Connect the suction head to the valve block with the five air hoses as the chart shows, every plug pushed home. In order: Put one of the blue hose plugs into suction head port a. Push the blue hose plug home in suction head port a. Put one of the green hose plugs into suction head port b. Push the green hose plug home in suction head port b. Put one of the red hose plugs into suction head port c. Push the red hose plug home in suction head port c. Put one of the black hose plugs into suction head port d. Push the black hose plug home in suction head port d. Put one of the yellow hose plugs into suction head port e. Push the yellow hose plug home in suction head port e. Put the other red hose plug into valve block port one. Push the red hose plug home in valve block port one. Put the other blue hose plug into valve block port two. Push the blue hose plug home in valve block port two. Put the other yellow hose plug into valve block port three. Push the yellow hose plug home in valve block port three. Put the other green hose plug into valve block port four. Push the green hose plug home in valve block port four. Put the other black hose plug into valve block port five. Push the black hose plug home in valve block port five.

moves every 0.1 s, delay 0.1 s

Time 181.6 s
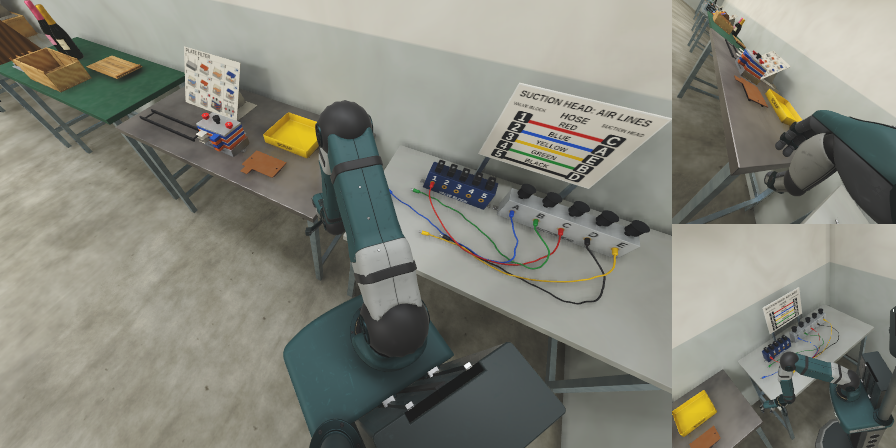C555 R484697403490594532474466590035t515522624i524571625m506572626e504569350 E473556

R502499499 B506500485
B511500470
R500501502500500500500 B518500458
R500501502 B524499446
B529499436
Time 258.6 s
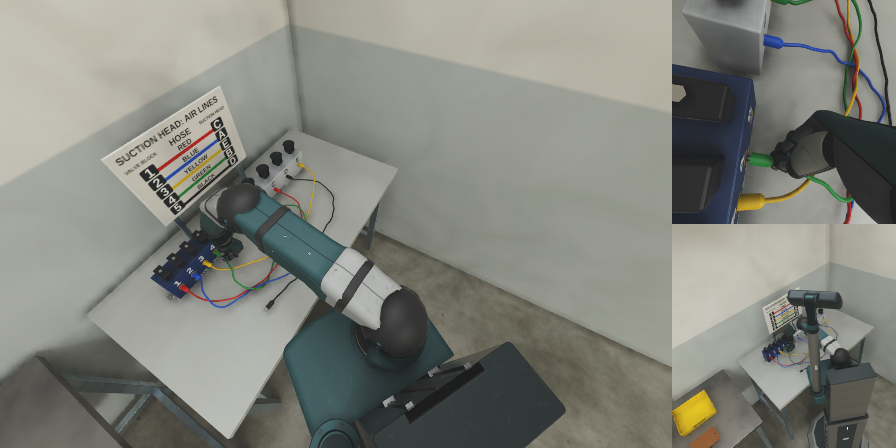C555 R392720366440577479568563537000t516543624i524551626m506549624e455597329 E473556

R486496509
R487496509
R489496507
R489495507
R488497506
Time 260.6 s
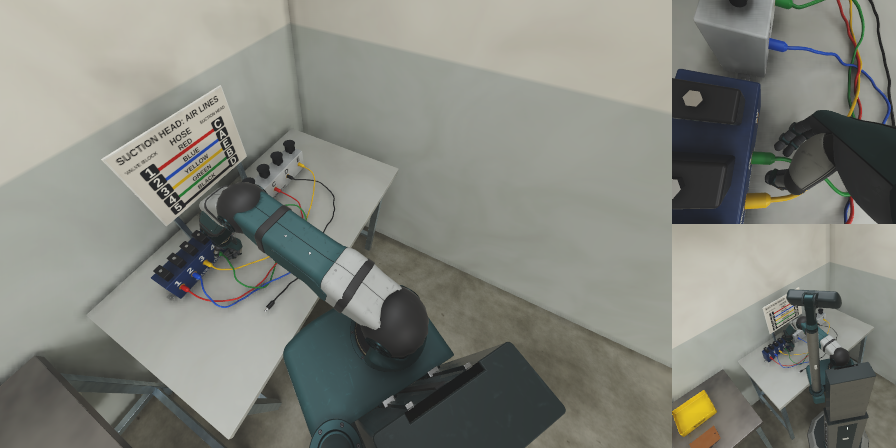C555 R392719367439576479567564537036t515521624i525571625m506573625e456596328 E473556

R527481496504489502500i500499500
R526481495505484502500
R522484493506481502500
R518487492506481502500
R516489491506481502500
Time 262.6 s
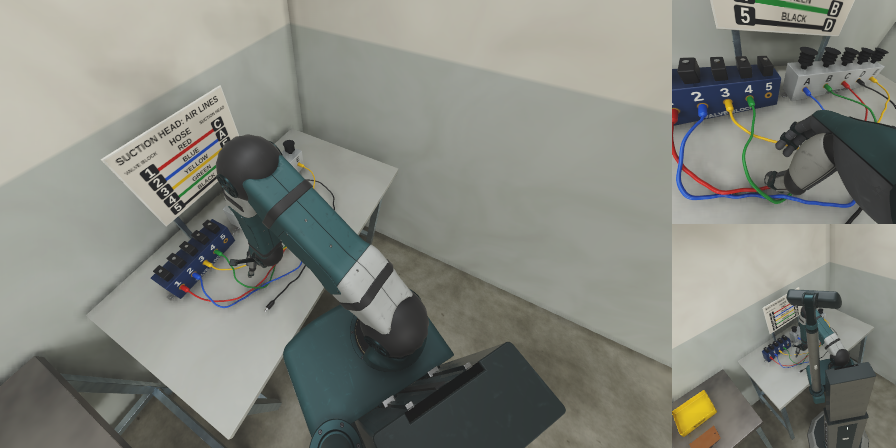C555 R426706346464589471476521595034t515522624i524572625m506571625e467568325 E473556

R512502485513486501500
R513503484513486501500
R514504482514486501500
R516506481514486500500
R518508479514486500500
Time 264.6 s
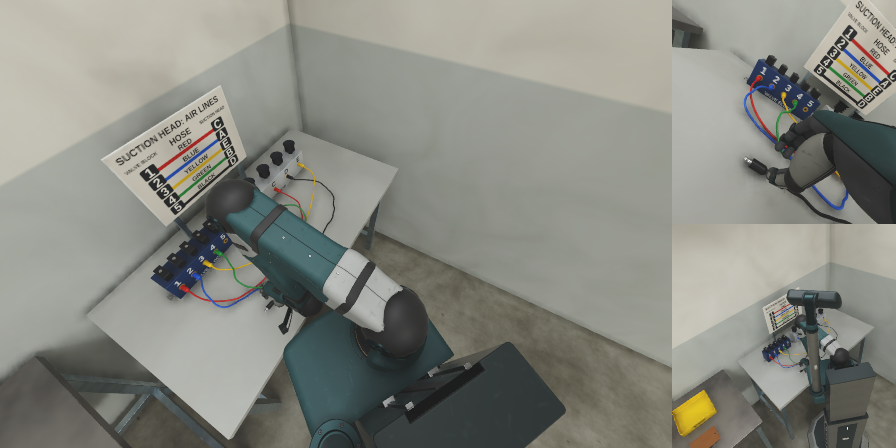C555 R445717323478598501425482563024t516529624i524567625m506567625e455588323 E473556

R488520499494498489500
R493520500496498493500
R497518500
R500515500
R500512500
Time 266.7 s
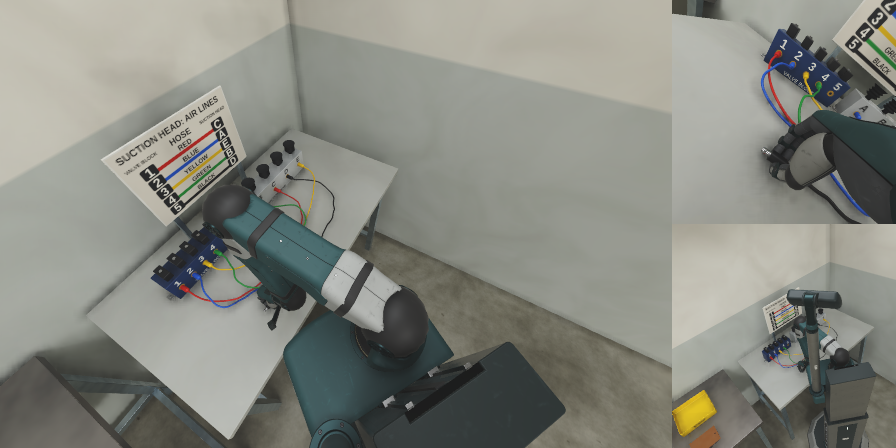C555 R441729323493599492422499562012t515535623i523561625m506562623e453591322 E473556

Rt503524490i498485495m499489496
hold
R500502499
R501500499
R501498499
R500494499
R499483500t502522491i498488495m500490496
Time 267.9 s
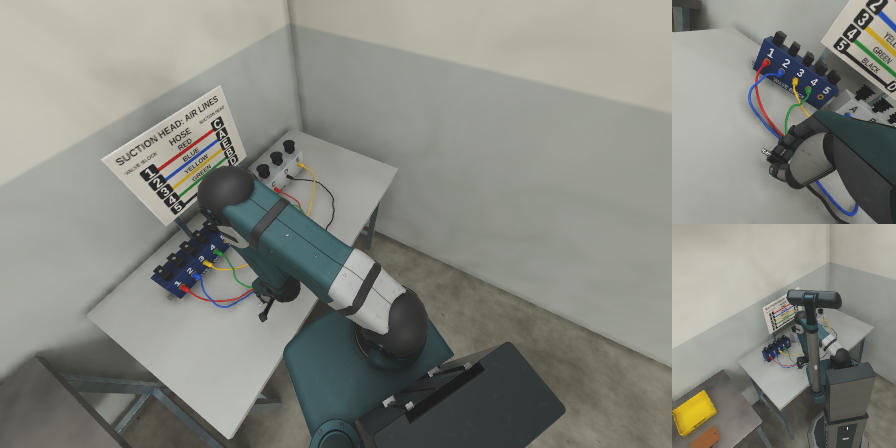C555 R438717325493599486427505568012t515535623i523561625m506562624e458577320 E473556

R481483516489515498500t502518493m500492497
R481484517489515498500t502516494m500493497
R482487518490515498500
R483489518490516498500
R485492519490516497500
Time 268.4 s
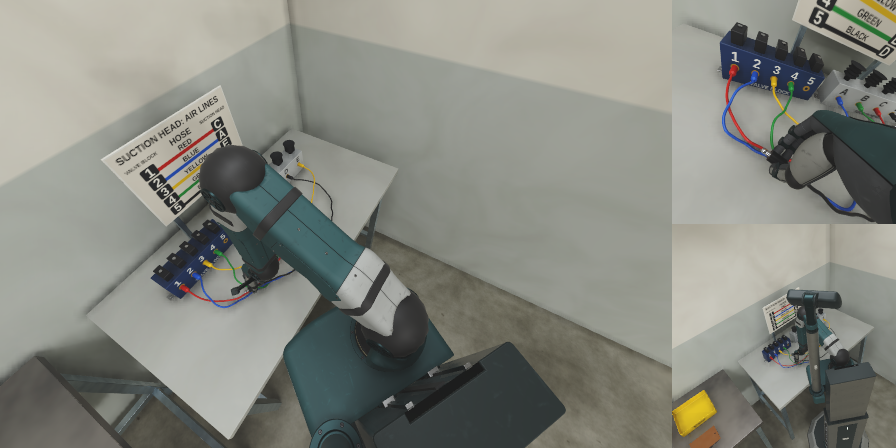C555 R428709332490594469448522583012t515535623i523561625m506562624e464567319 E473556

R486494521491516497500
R487497523492516498500
R488500525492517498500t502518493m500492496
R489502526492517497500t502516494m500493497
R489504526492517497500
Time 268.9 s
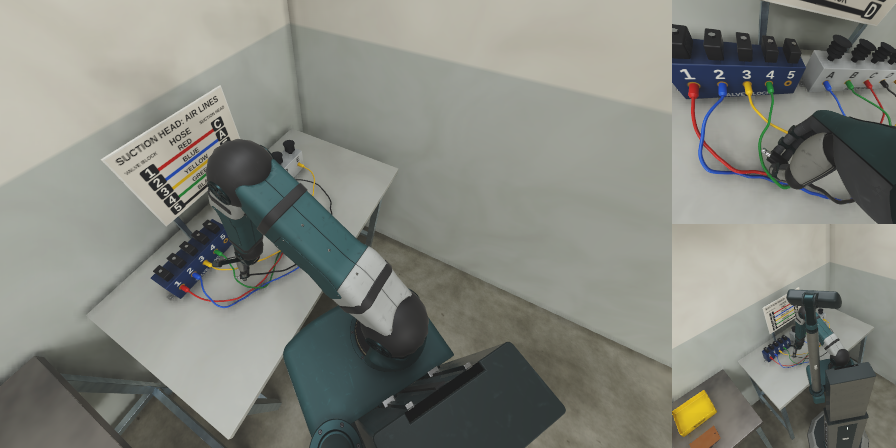C555 R420706342483589458475538589012t515535623i523561625m506562624e465567322 E473556

R490505527493517497500t502517494i499489496m499492497
R490506527493517498500t502520492i499488495m499491496
R490507528494517497500t503523490i498487495m499489495
R489508529493517497500t503525489i498486494
R487509530494517497500t503526489i498485494m499487494
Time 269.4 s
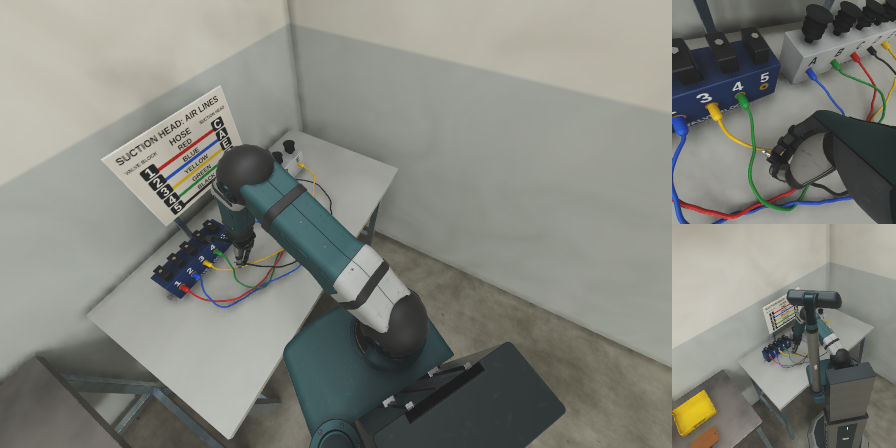C555 R414709356474584453505550586011t515535623i524560625m506562624e465574328 E473556

R484510531494517497500
R480513533494517497500
R477516534494516496500
R478516530496513497500
R482513523497509498500
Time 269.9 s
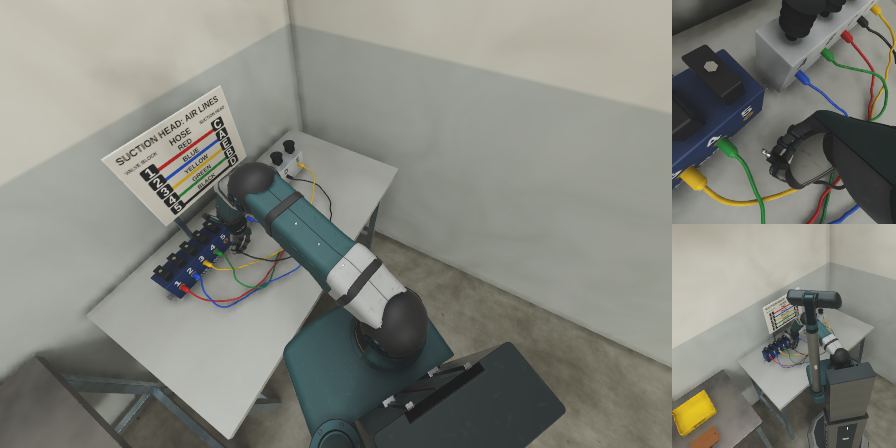C555 R405715372465581453533558574011t515535623i525560625m506562624e462591334 E473556

R490507513499505500500
hold
Rt503523491i497487495m500488495
Rt503517494i497489497m500491497
R499500500500500500500
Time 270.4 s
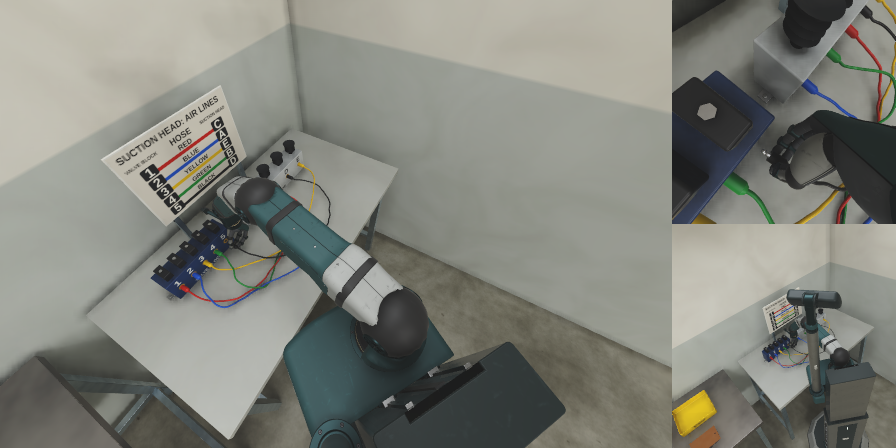C555 R400719378462580454540559570011t515535623i524560625m506562624e461601336 E473556

R496500502498501498500t503518494i498489496m499491496
R493500504496503495500
R493500504496503496500
R493500504498501498500
R494500504
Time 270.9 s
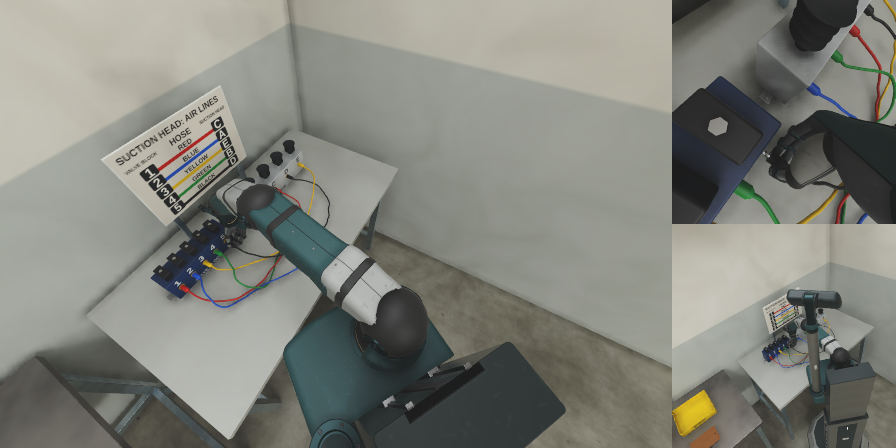C555 R398719379465580452545560566012t515534624i524559625m506561624e460607336 E473556

R495500503
R496500502
Rt504521492m500491496
Rt505524490i498488495m500490495
Rt506527489i498487495m500488495
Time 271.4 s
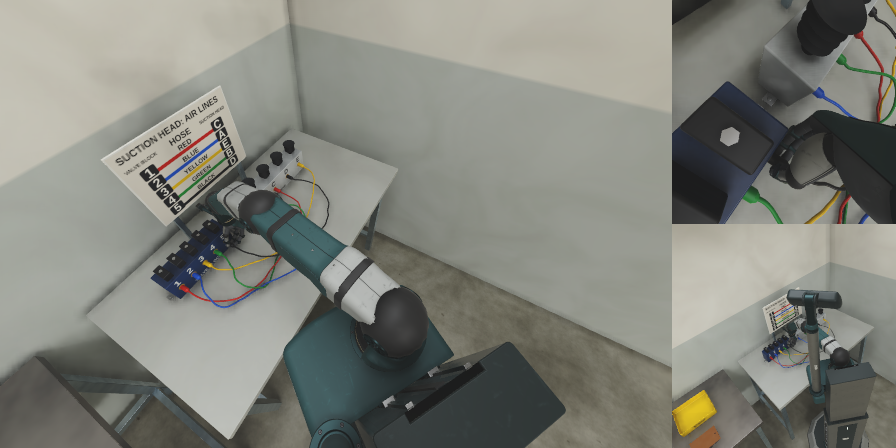C555 R396719380465580451545560566011t514534624i524559625m506561624e460610336 E473556

R498499501t506528488i497486494m499487494
R501499500t506527488
R503499498
R503501498
Rt504520492i499488496m500491496
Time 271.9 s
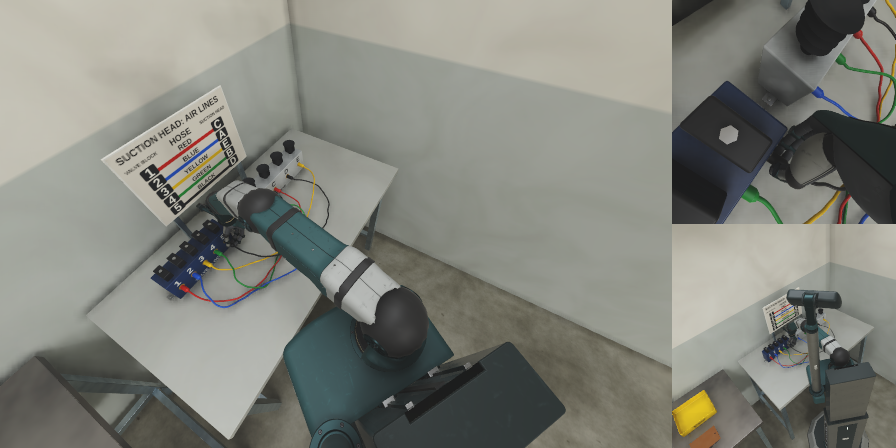C555 R397719380465580451545560566011t515535624i522560625m506561624e460609336 E473556

R499502501t503518493i499489496
R497501502
R497501502m499492496
R497499502
R497499502t504521492i499488496m499490496
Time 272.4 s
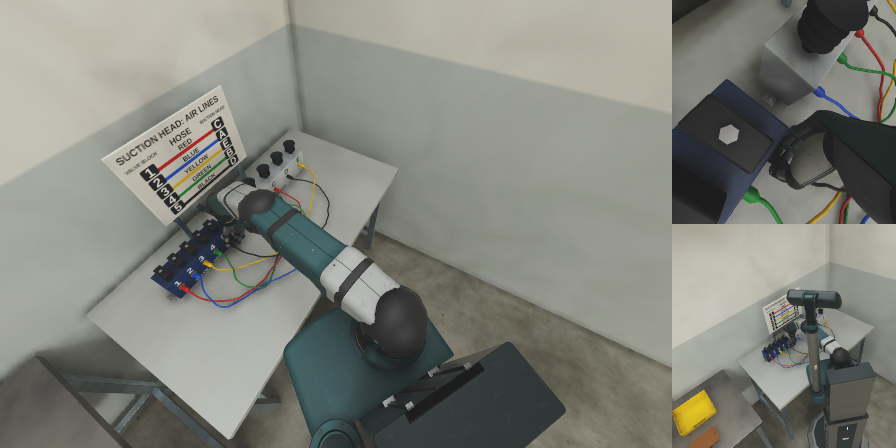C555 R396719380465580451545560566011t515534623i523560625m506561624e460610336 E473556

Rt505524490i498486495m500488495
Rt506527489i498485494m500487494
hold
hold
R500499500
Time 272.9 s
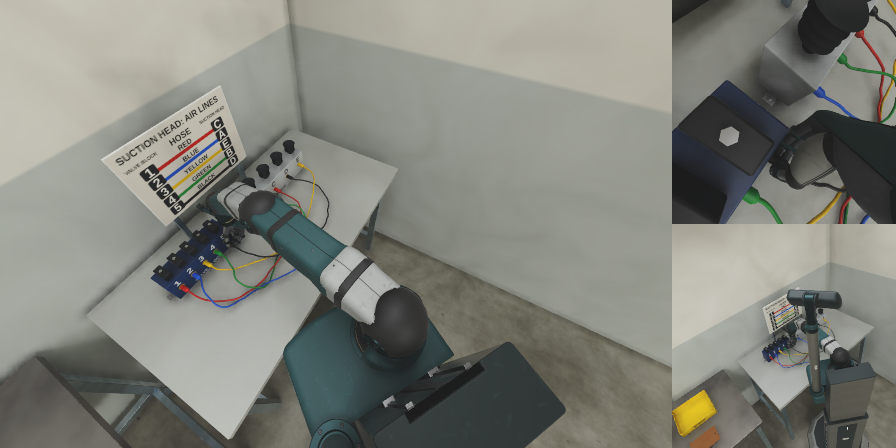C555 R396719380465580451545560566011t514535623i523560625m507561624e460611336 E473556

R503499498
R503497498
R502496499t504524490i498486495m499489495
R499496501t503518493i499489496m499492496
R497499502
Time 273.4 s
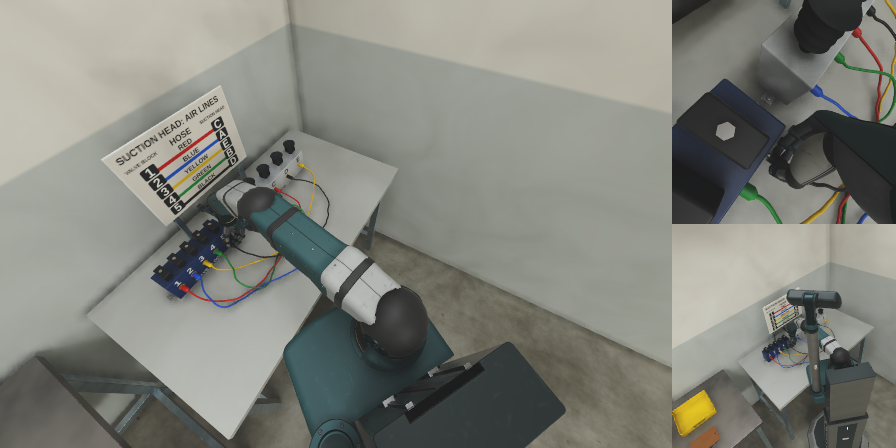C555 R397718380465580451545560566011t515534624i523560625m507561624e460608336 E473556

R496500502i498489496
R497500502
R497499502500500500500t504521492i498488496m499490496
Rt505524491i498487495m499488495
Rt506527489i498485494m499487494
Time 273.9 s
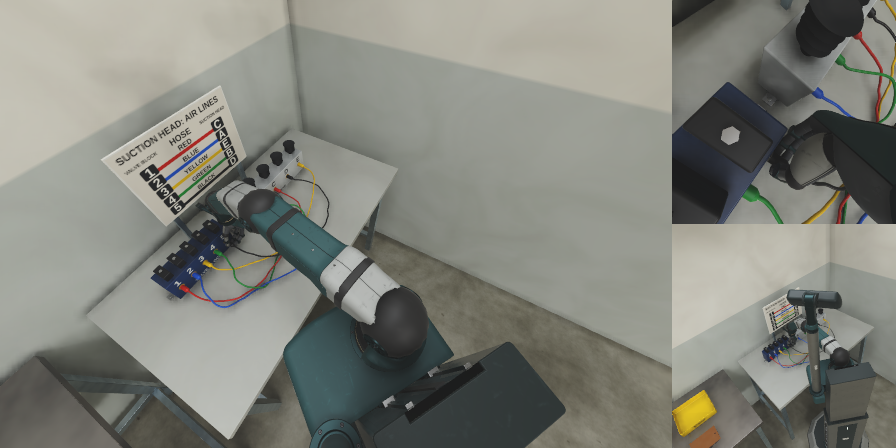C555 R396718380465580451545560566011t514534623i523560625m506561624e460610336 E473556

hold
R498499501
R500499500
R503499498
R504501499
R503503501t505524490i497487495m500489495
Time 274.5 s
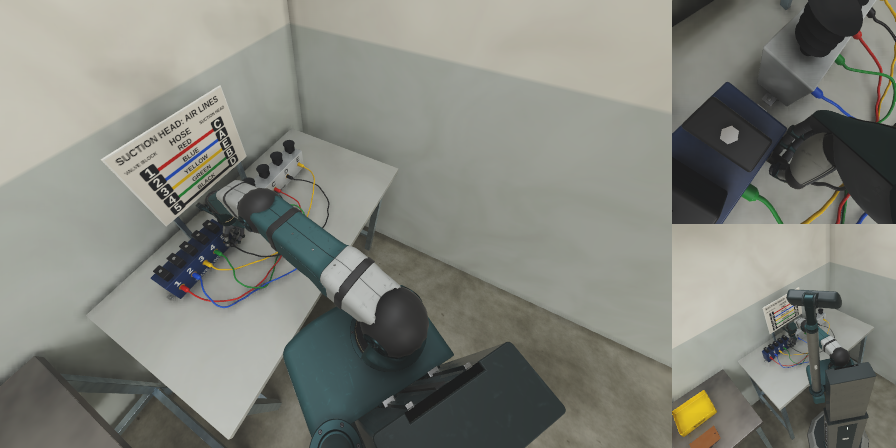C555 R397718380465580451545560566011t515534624i524559625m505561624e460608336 E473556

R500503502t504519493i497489496m501491496
R497501502
R496500502i498489496m500492496
R497500502
R497500502t504522492i498488496m499490496
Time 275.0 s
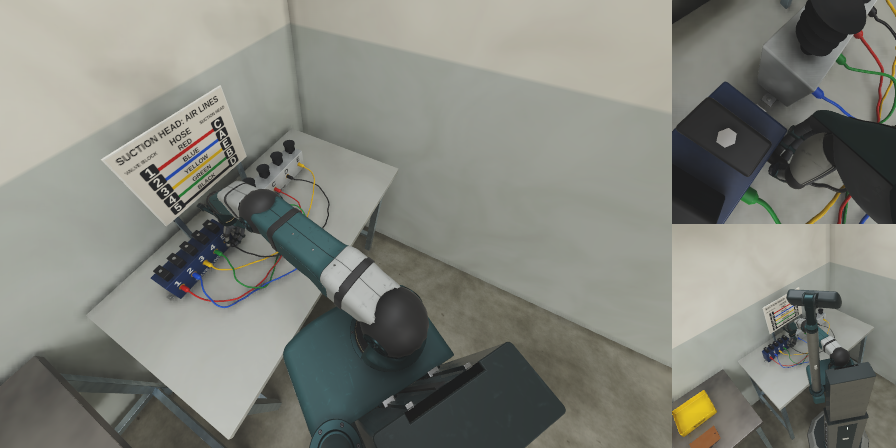C555 R397719381465580451545560566011t515534624i523560625m507561624e460610337 E473556

Rt505525490i498486495m499489495
R497499501t506527488i497485494m499487494
hold
R498499501
R501500500
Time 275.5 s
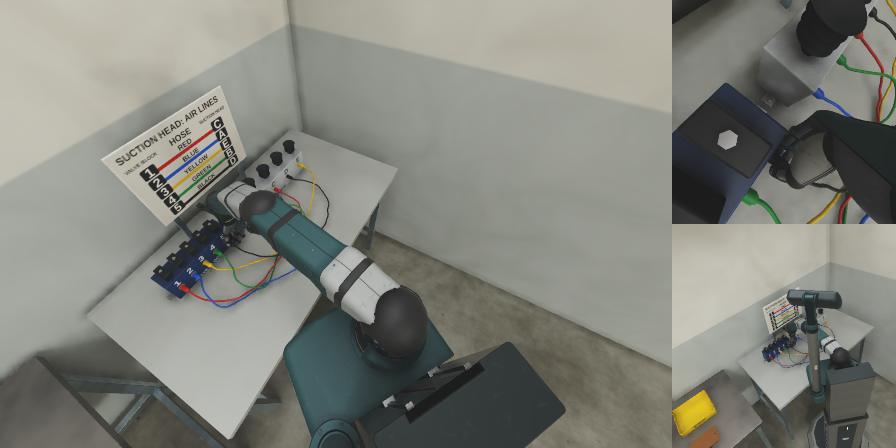C555 R396719381465580451545560566011t514534624i522560625m506561624e460611337 E473556

R503500498
R502500496
R500499495t504520492i499487495m500491496
R497499498t503518494i499488496m500493497
R496500501
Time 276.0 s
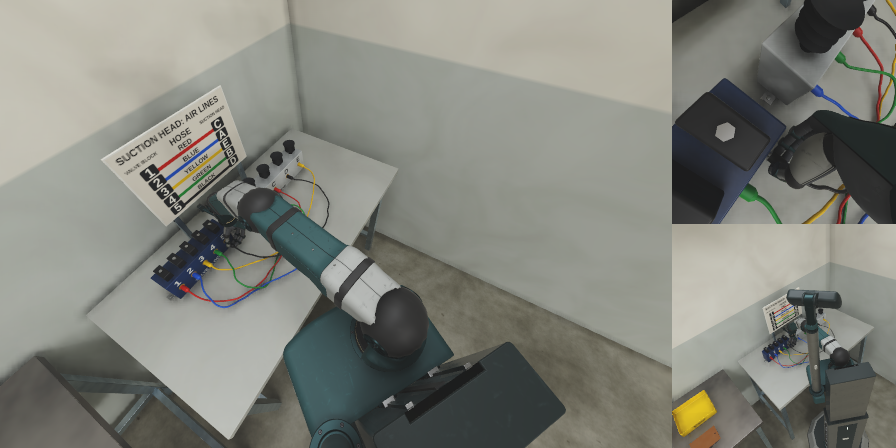C555 R397719379465580451545560566011t516534624i522560625m506560624e460609336 E473556

R497500502
R497499502
R497500502t504522492i499487495m500491496
Rt504525490i499486494m500490495
Rt505527488i498484493m499488494
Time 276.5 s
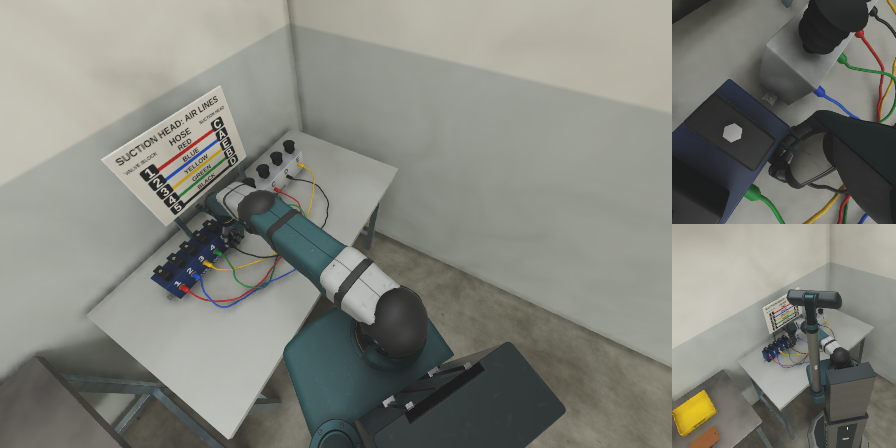C555 R396719380465580451545560566011t515534624i523560625m506560624e459611336 E473556

Rm499488494
hold
R501499500i498485494
R503498499
R504498500
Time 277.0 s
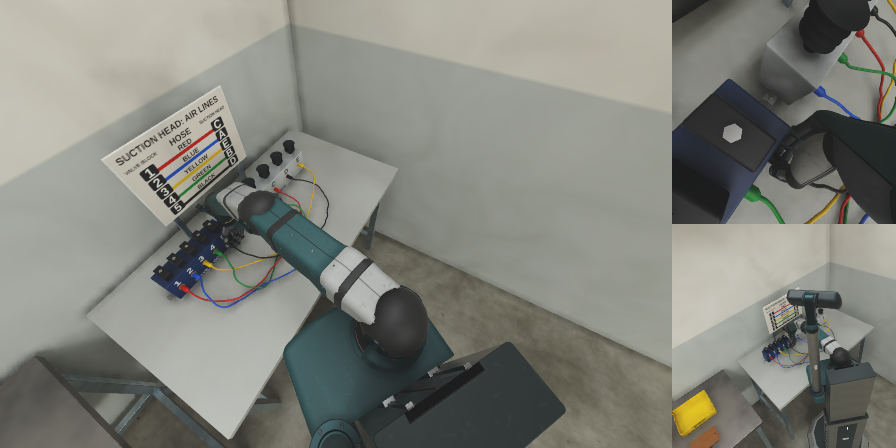C555 R396719380465580451545560566011t515534624i523560625m506560624e460610336 E473556

R504498502t504520492i498488495m500491496
R501498503t503518493i498489496m500492496
R498499503
R496500502
R496500502
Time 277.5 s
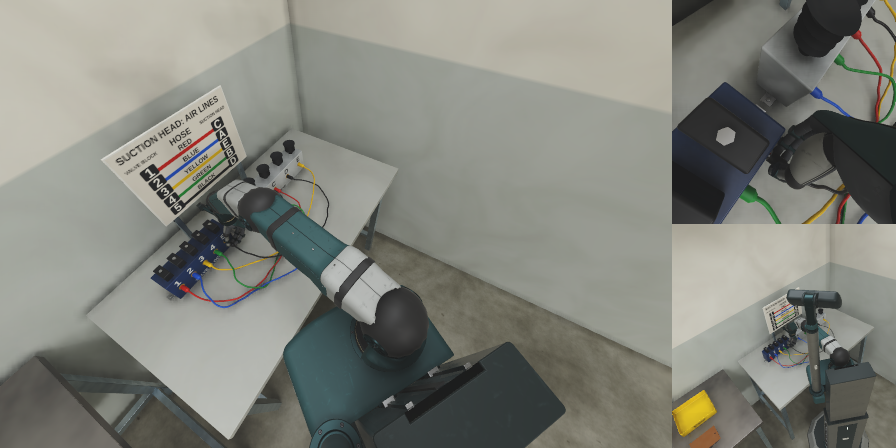C555 R397718380465580451545560566012t516534624i523560625m507560624e460609336 E473556

hold
Rt503522492i498487495m499491496
Rt503524490i498486494m499490495
Rt504527489i498485494m499488495
hold
R498499501
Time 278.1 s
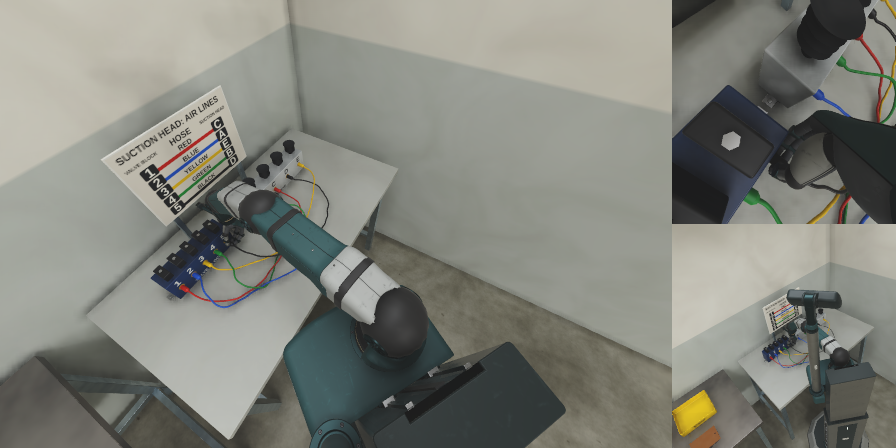C555 R396718381465580451545560566011t515534624i523560625m507560624e460611336 E473556

R496499502
R495499503
R494499503
hold
hold
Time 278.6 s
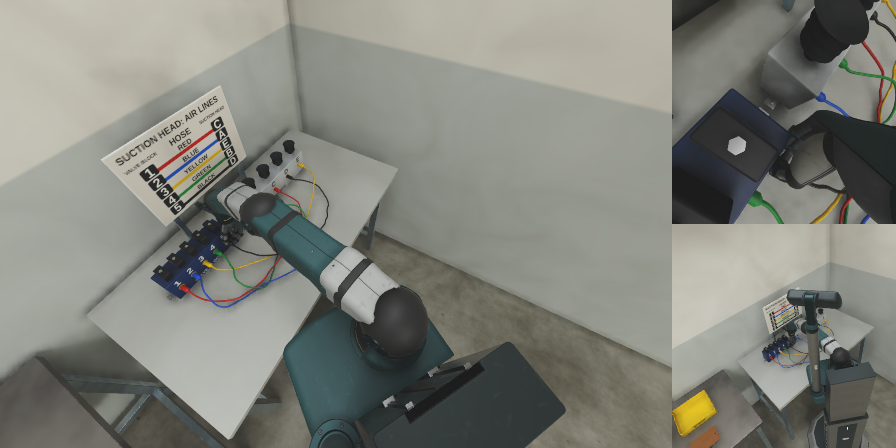C555 R395718382465580451546560566011t515534624i523560625m507560624e460613336 E473556

hold
R498499501t502514495i499492497m499494497
Rt500499500i500499500m500499500
R499499500t500498500i500502500m500502500
R500499500t500496500i500504500m500504500
R501500499m500504500
R502500499500501500500
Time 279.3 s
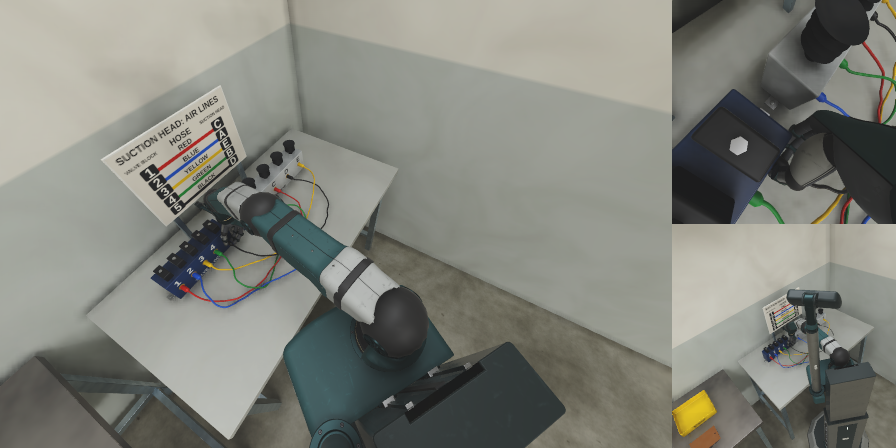C555 R395718382465580451545560566018t514531624i523563625m506564625e460612336 E473556

R505501496501507501500i500501500
R509501494502514502500
R511501492502518503500
R511501492501519503500t500498500m500499500
R509501493501519503500i500501500m500500501
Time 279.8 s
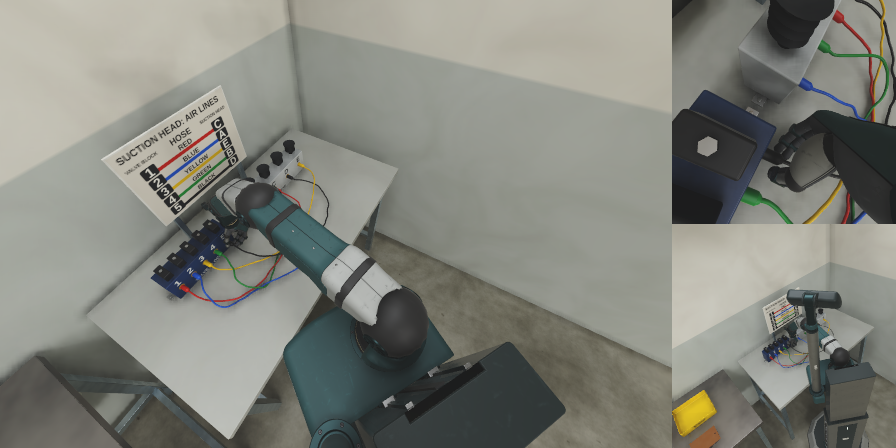C555 R398719379454580461556560557021t514530624i523565625m506566625e460604336 E473556

R508501494501518503500
R507501495501518503500m500501500
R506501495500517503500t501499501
R503500497500511502500
hold
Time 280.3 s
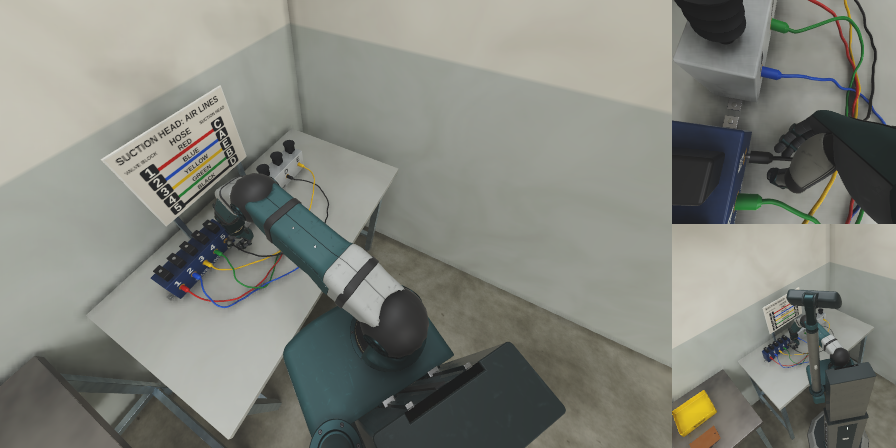C555 R401719377440577479567563538024t515527624i523566625m506566625e461597335 E473556

hold
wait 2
R501501501t500506500i500496500m500495500
hold
Rt500506500i500496500
R500500500t500505500i500496500m500495500
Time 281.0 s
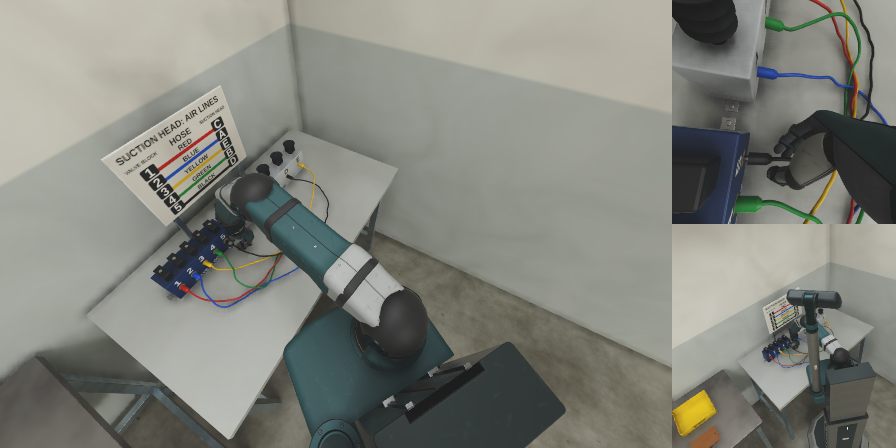C555 R401719377439577480568563538017t515531625i523563625m506563625e461596335 E473556

Rt500505500i500496500m500495500
Rt500505500i500496500m500495500
Rt500505500i500495500m500494500
Rt500506499i500495500
Rt500507499i500495500m500493499
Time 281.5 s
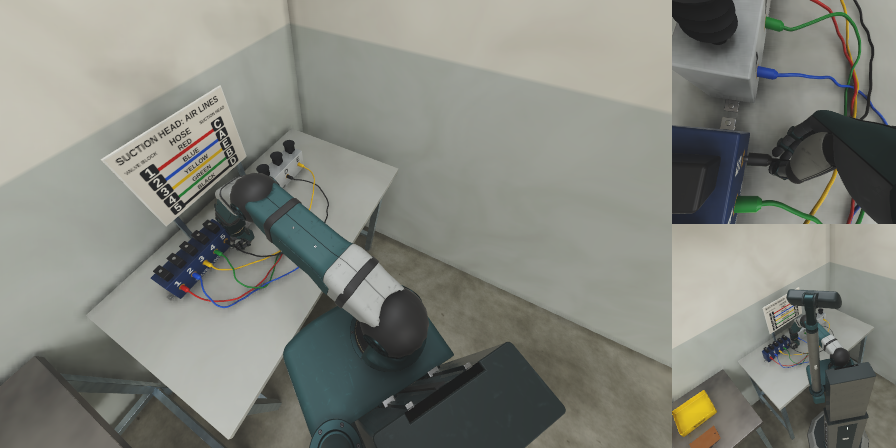C555 R401720377439577480568563538007t515536625i523557625m507559626e461596335 E473556

Rt500508499i500495500m500498499
Rt500504499i500494500
Ri500493499
R498500501t500512496i499495498m499493497
R497500501t502524491i497490495m499487494
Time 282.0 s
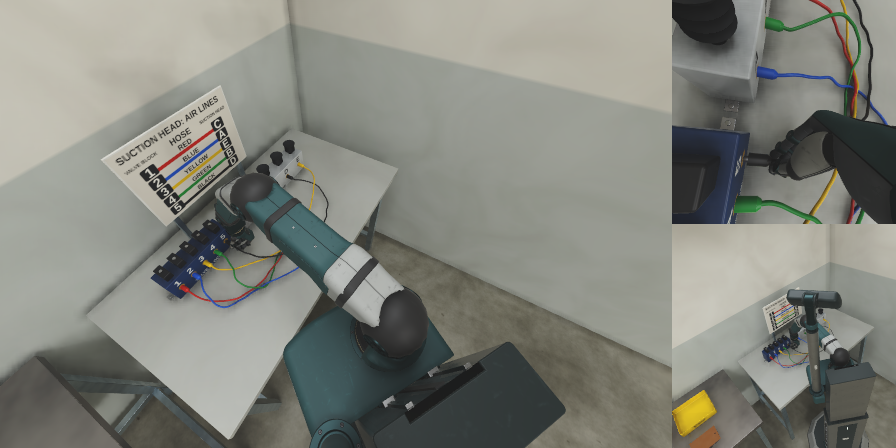C555 R401719377439577480568563538004t515537626i525552626m507558627e461596335 E473556

R494499503t504535484i495486493m498483491
R491499505t505541478i495483491m498481489
R489499506t506545475i494481490m499480489
R487498506t508547471i495478487m501479487
R487498506t509543471i494476486m499479487
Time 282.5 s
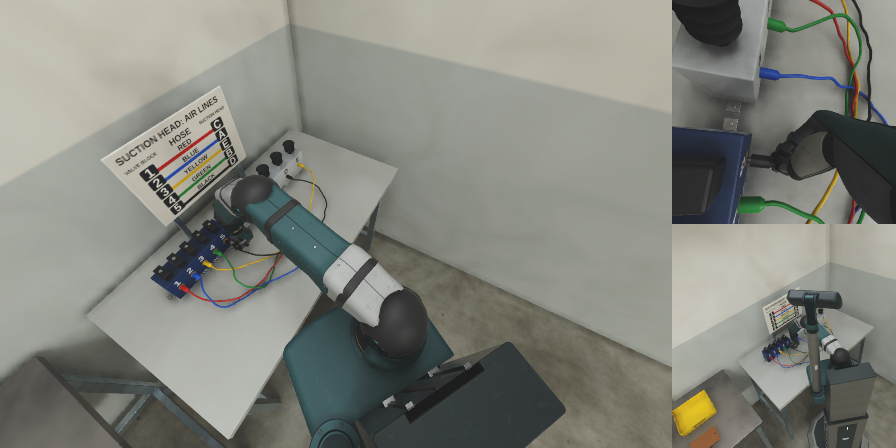C555 R400719378440577479568563537000t513543624i523552626m505553624e460598335 E473556

R488496506i493476487
R488496505t508539473
R489495504501499501500
R490495503
R489495503
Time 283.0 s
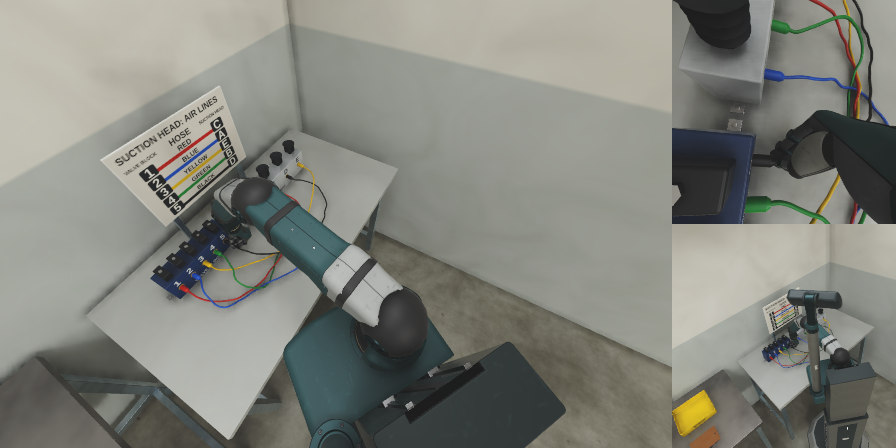C555 R398719379440577479569563537000t513548622i524553626m506553625e459599335 E473556

R490497503
R491500504
R494500502
R497499499
R498498499
hold
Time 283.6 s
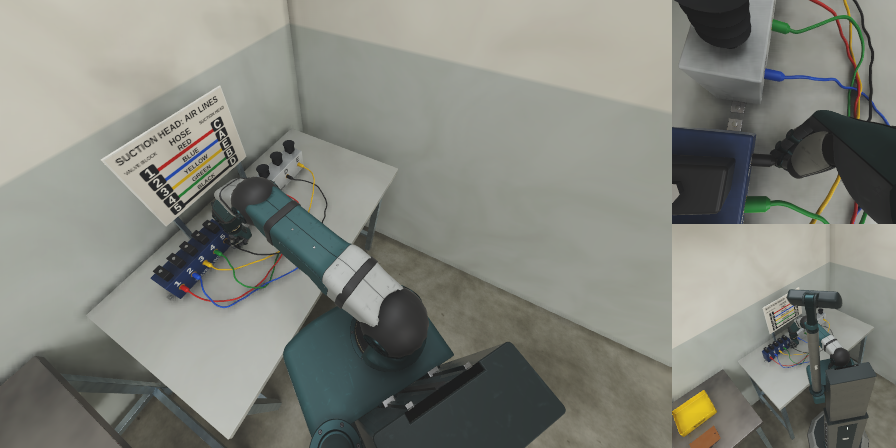C555 R399719379440577479568563537000t514548622i524553626m506553625e460599335 E473556

hold
Rt508538475
R498498500t506525485i496485493m499488492
Rt502497499i499503498m500505498
R499498499t501476502i500514499m501517500
Rt502471503i499515499m501519501
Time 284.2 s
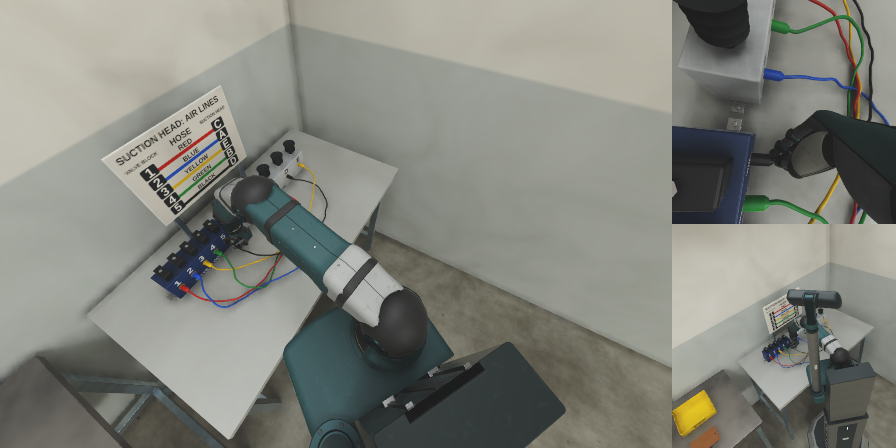C555 R399719379440577479568563538000t513549621i526555626m505554624e460598335 E473556

R502498500t503471502i498517499m501517501
R512494499501499501500t501489500i499508500m501508500
R521488497502496501500t500499500m500501500
R526482496503490502500i500499501m500497501
R526481496505486502500
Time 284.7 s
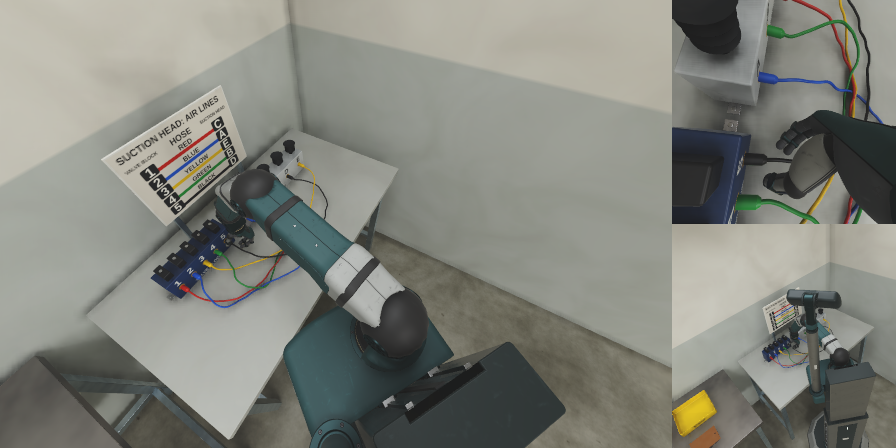C555 R403716378439577479566563540039t515520624i524572625m507574625e462592335 E473556

R522483494505483502500m500498500
R518486492506483501500t500501500
R516488491506483501500
R515489490507483501500
R513488489507484502500
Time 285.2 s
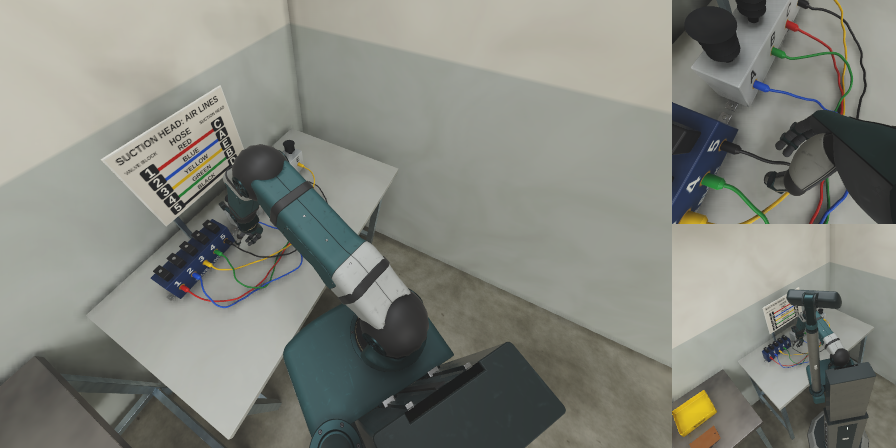C555 R414708374444577471550560563035t515522624i524571626m506571625e468578334 E473556

R511487488508485503500
R509487486509485504500
R508487484510485504500
R506487482511486505500
R504487481511487505500
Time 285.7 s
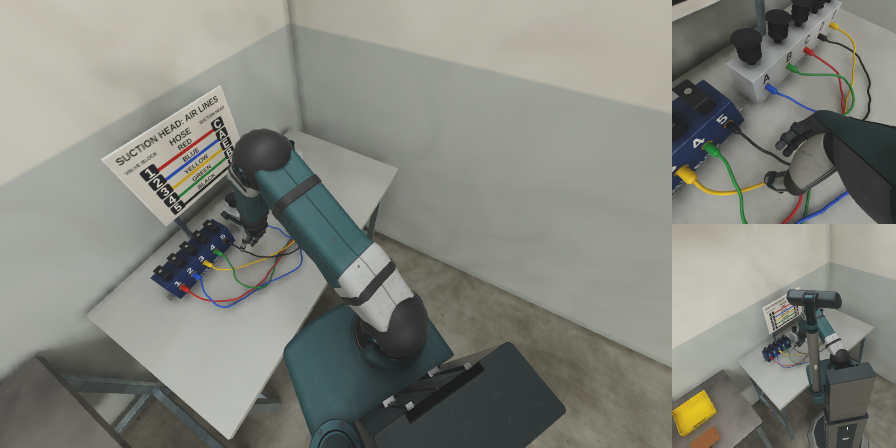C555 R420702368449580468526550582034t515522624i524571626m506571625e472568330 E473556

R502487480511488506500
R501486480512488506500
R502487481512488506500
R502488481511489505500
R501490484509491505500
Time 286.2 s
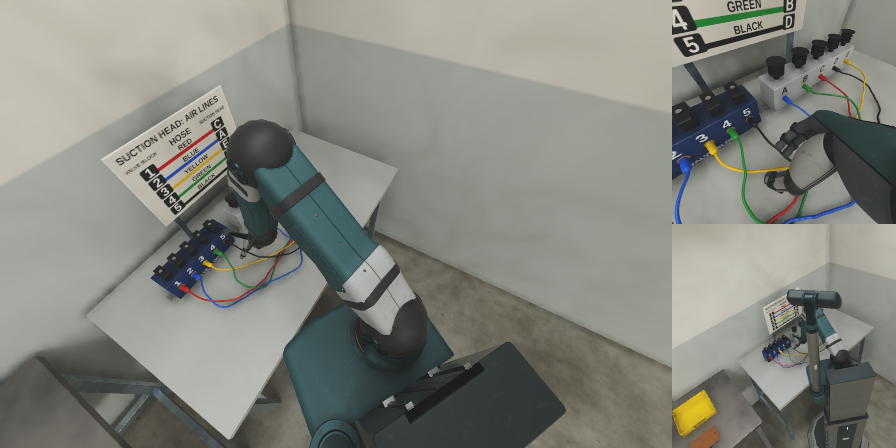C555 R422695358447581474502532595034t515522624i524571626m506571625e473561325 E473556

R500492487507494504500
R500496493504496502500
hold
hold
R499500499
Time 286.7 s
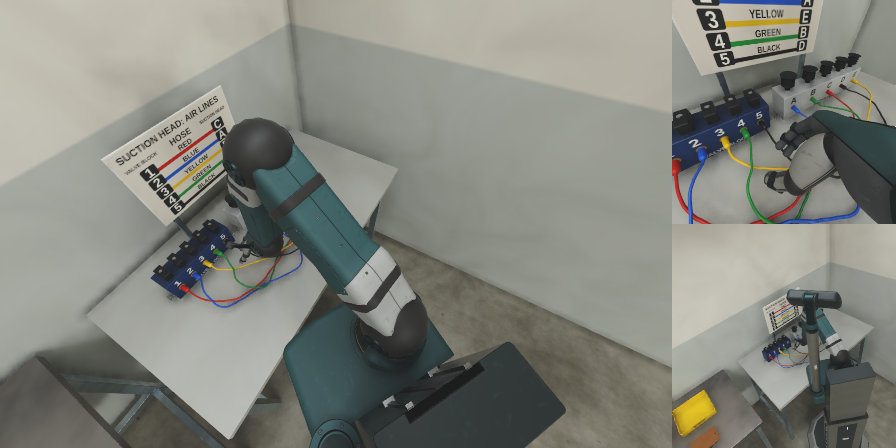C555 R422692353446581477491521597034t515522624i524571626m506571625e473559323 E473556

hold
hold
R499500500
hold
hold
hold
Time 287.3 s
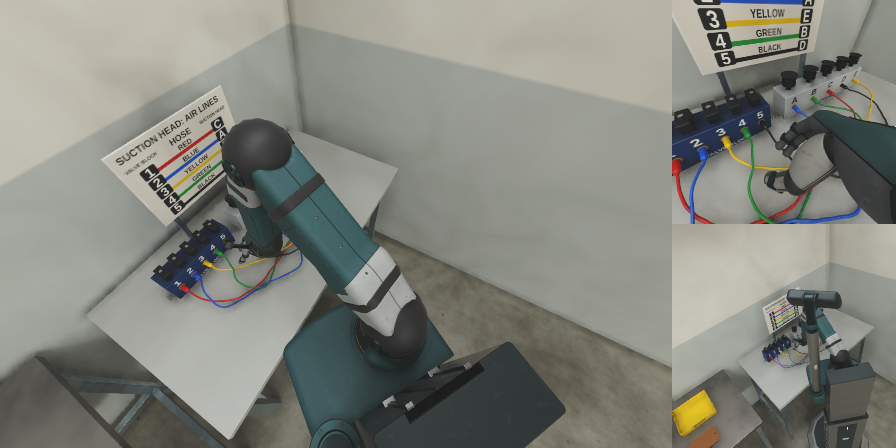C555 R422692353446581477491522597034t515522624i524571626m506571625e473559323 E473556

hold
hold
hold
hold
hold
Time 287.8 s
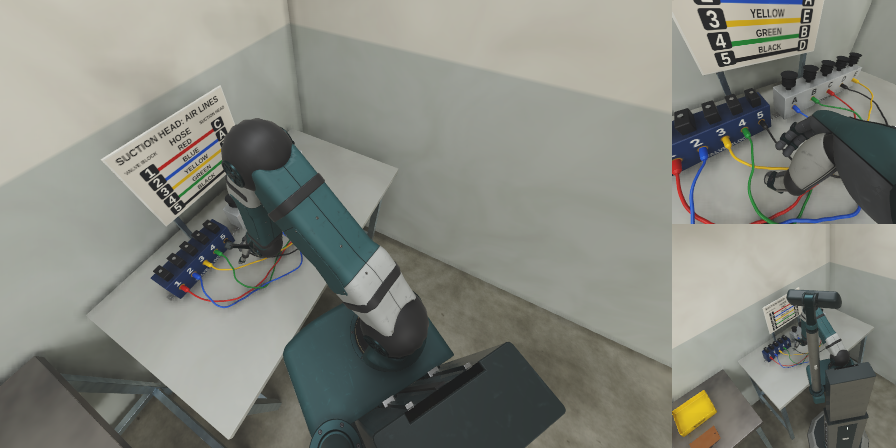C555 R422692353446581477491522597034t515522624i524571626m506571625e473560323 E473556

hold
hold
hold
hold
hold
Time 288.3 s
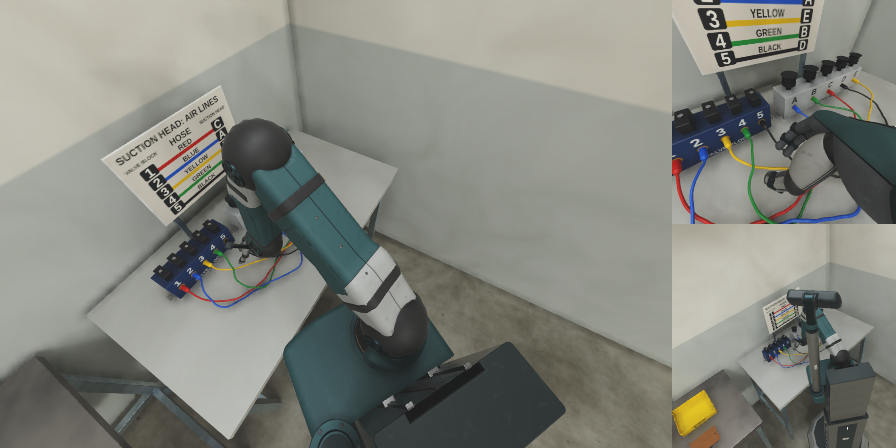C555 R422692353446581477491522597034t515522624i524571626m506571625e473560323 E473556

done
